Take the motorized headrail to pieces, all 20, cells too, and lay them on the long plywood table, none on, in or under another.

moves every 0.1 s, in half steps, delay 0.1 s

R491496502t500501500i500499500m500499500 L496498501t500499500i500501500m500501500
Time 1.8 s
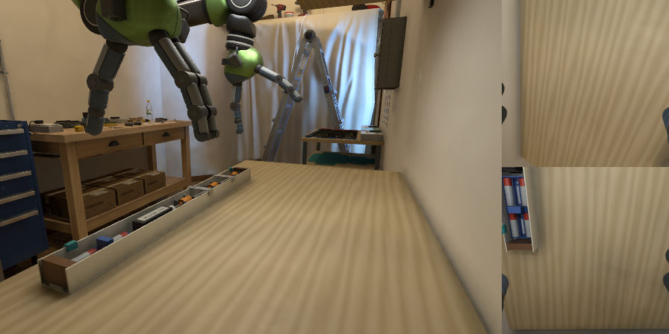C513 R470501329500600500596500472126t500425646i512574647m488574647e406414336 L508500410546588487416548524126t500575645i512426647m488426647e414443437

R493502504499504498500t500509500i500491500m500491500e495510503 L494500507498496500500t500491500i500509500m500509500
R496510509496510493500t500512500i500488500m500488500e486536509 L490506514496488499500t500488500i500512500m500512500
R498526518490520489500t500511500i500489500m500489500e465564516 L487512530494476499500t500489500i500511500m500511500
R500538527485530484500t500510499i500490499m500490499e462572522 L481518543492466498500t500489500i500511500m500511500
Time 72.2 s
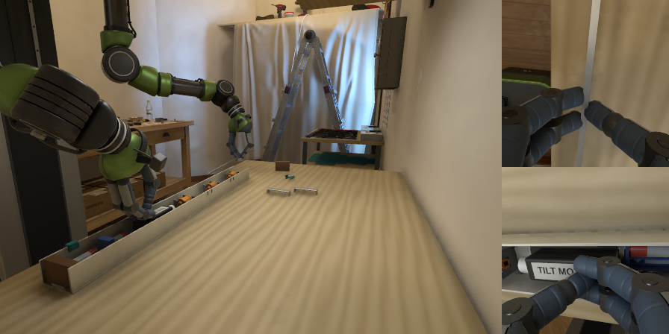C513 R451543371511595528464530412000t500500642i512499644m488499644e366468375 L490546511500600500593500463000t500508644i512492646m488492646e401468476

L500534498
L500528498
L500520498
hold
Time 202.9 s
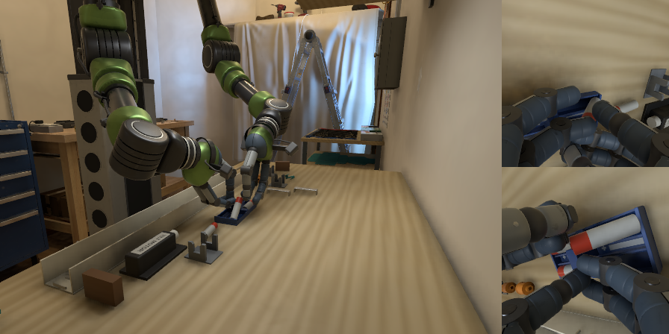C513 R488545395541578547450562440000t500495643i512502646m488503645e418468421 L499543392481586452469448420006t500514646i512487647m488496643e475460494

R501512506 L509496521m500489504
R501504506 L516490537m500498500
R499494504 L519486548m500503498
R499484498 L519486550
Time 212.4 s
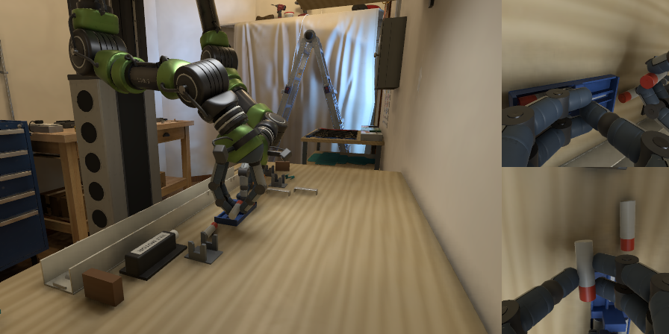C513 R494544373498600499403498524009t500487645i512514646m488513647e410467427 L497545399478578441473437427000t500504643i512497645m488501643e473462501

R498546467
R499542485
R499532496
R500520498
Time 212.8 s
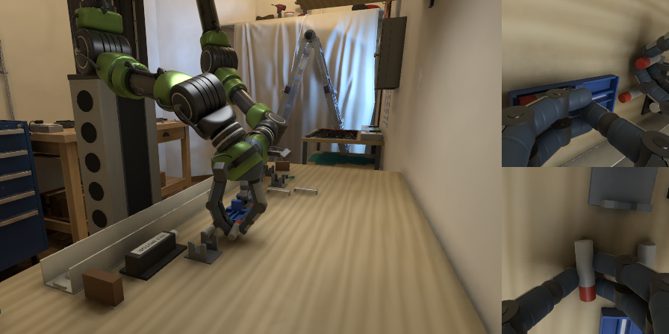C513 R493551368498600496402499522009t500487645i512514646m488513647e413468425 L497545399478578441473437427000t500504643i512497645m488501643e473462501

hold
hold
hold
R500504500t500508497i500493497m500492497
Rt500503499i500498499m500497499
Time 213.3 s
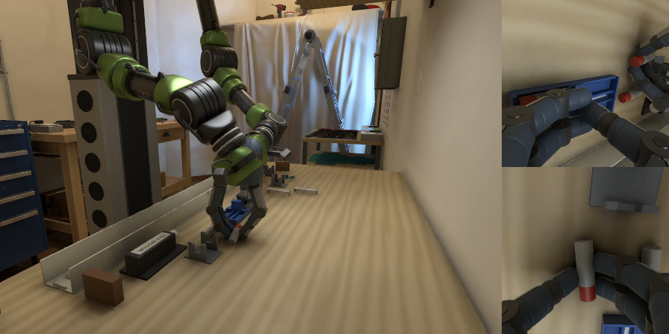C513 R493551368498600496402499522009t500487645i512514646m488513647e413468425 L497545399478578441473437427000t500504643i512497645m488501643e473462501

Rt500499500i500501500m500501500
Rt500498500i500502500m500502500
Rt500497500i500503500m500504500
Rt500496499i500504500m500505500
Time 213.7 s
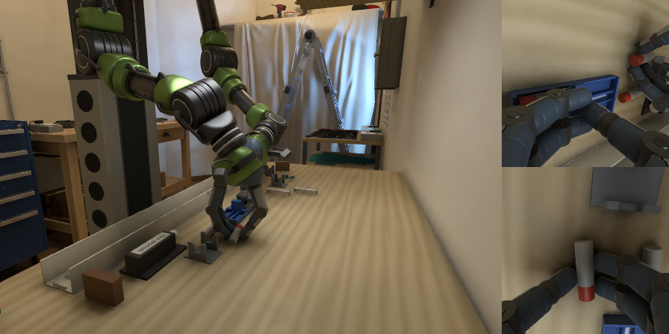C513 R494551368498600496402499522013t500485645i512516646m488514646e414468425 L497545399478578441473437427000t500504643i512497645m488501643e473462501

R498490500t500492500i500506500m500510500
R498474500t500491501m500511501
R500460500t500495501m500507501
R500456500m500501500
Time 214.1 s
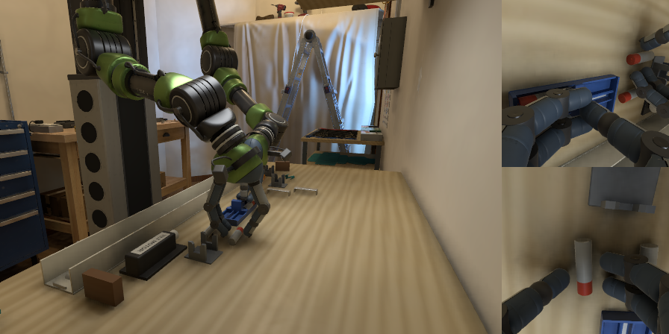C513 R493548368499600496402499522029t500476645i512521646m488524647e413468426 L497545399478578441473437427000t500504643i512497645m488501643e473462501

R500468500
hold
Rm500499500
R500498498
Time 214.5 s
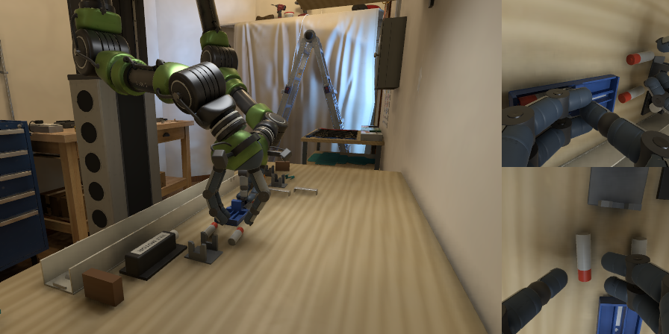C513 R493544368498600496402499522029t500476645i512522646m488522646e412468427 L497545399478578441473437427000t500504643i512497645m488501643e473462501

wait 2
R500498498500492498500 L495516503507494498500
R500498500503484495500 L495510503511486498500
R498496500507474489500 L493502502515474497500
R496496499508466485500 L493496502517466498500
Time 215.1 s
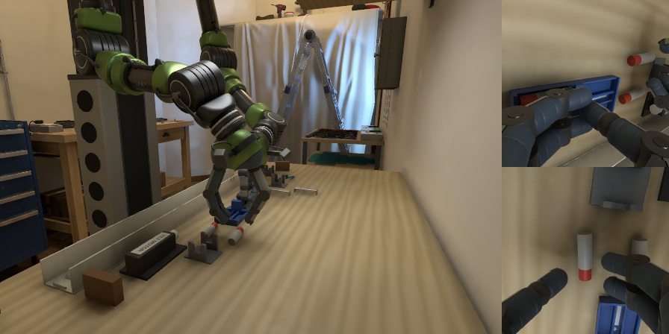C513 R494544368500600497401501517029t500476645i512522646m488522646e412468427 L496545399480579442476439425000t500504644i512497645m488500644e470464504

R496494499508460483500 L496488507519460498500m500499501
R496492499509456482500 L497484512519456498500
R498490500511456482500 L500478516519454498500i500502499
R498492500511456480500 L500474516517454498500t500497499i500503499m500502500
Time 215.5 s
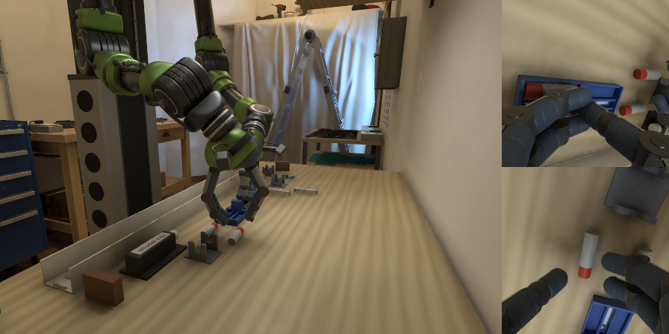C513 R493543368509600503401509495029t500476645i512522646m488522646e413468426 L496544400492585448493448415000t500503644i512496646m488498645e462466512

R498492500509458482500 L503474515515458497500t500496498i500504498m500503498
R498492500508462483500 L503478513513462497500t500495498i500505498m500504498
R498494500508464483500 L503480511511466497500t500494498i500506498m500505498
R498494500510462484500 L502484509509472498500t500494497m500506498
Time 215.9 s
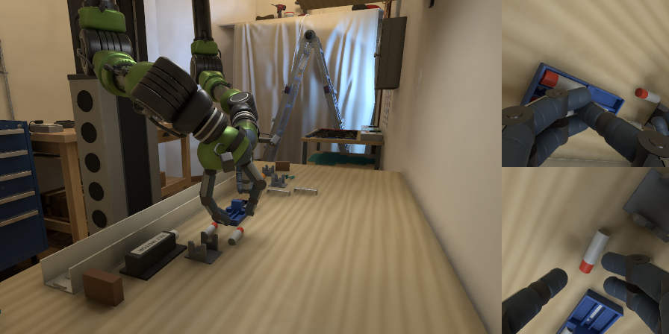C513 R493542368517598511406520473029t500476645i512522646m488522646e417468423 L497541403504590456513456411000t500502644i512496646m488498645e459467516

R498494500510458484500 L501486504506478499500t500494497
R498492500511456482500 L501490504t500496498i500505498m500505498
R498492500511456482500 Lt500495498
R498492500511456482500 Li500506498
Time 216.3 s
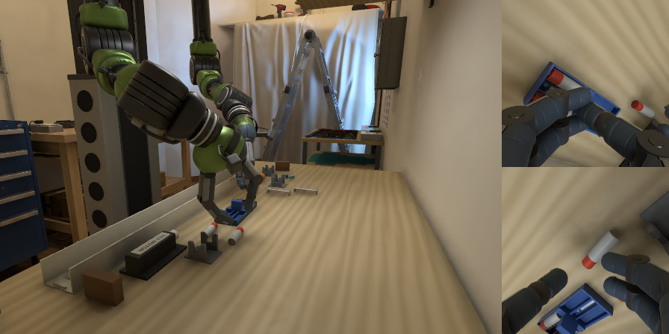C513 R493541368524594522419532451029t500476645i512522646m488522646e421467416 L498539404510591461523459412000t500502644i512496646m488498646e458467517

R498492500511456482500 Lt500494497i500506497m500505497
R498492500511454482500 Lt500495498m500505498
R498492500511456482500
R500492500511456482500 Lt500493496i500507497m500506497
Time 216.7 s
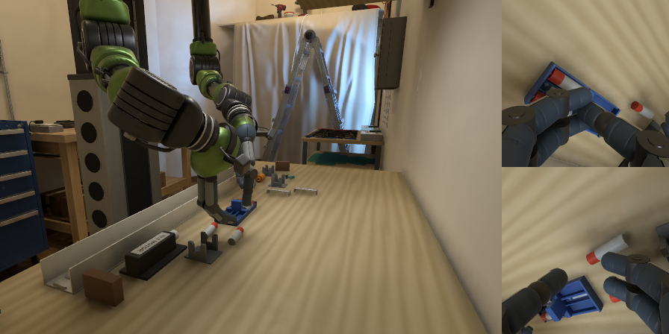C513 R493540368526591533435541437029t500476645i512522646m488522646e426466407 L498539404510591461523460412000t500502644i512497646m488498646e458467517

R500492500508460483500 Lt500493496i500506497m500506497
R500492502507468487500 Li500507497
R500494502504478491500 Lt500491495i500509496m500508496
R500496502503488495500 Lt500490494i500510495m500509495
